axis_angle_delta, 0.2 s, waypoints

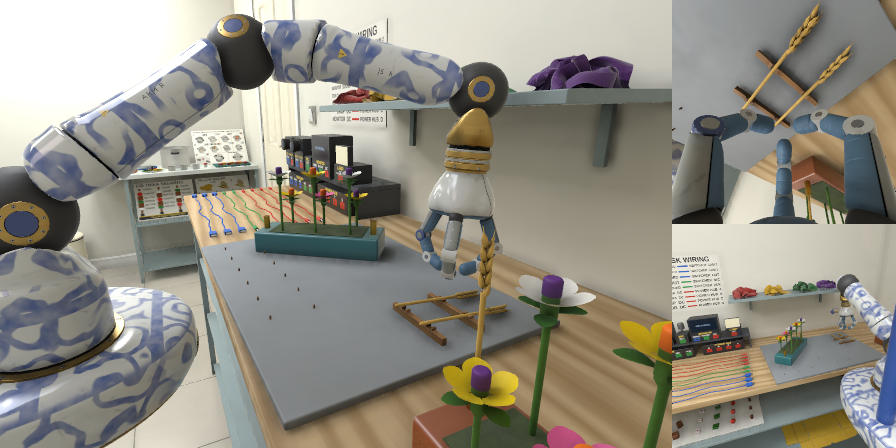R 579 -135 93, -11 -1 -99, 21 -98 -2, 24, tips 0 -20 133, 17 10 133, -17 10 133. Base. Camera 222 -549 323, 38 88 -28, 92 -40 -3

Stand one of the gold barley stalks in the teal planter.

position: -0.2 -1.3 -1.8; rotation: -0.16 -0.01 -0.99 6.8; gripper: 2.4; thumb: 0.0 0.0 -0.1; index: -0.1 0.0 0.0; middle: 0.0 0.0 0.0
base: 0.0 0.0 0.0
